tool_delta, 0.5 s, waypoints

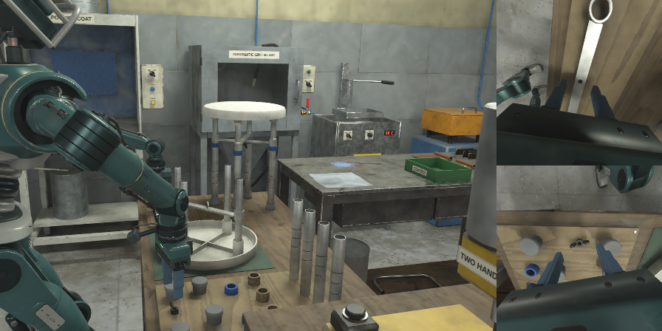R -164 535 936, 0 100 0, -49 0 87, 62. L -338 561 1624, 0 100 0, 97 0 26, 46. Base. Camera 607, 1 25 97, 100 -2 0

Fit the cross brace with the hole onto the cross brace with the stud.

R500500500 L504502522500500501500
